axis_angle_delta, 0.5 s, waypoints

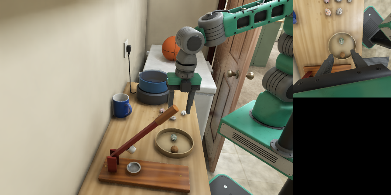R 251 384 168, -1 -1 -100, -57 -82 1, 57. Camera -156 894 588, 66 -56 -50, -62 -78 6

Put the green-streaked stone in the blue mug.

position: 1.7 -1.7 -8.0; rotation: 0.04 -0.06 -1.00 10.7; gripper: 4.3
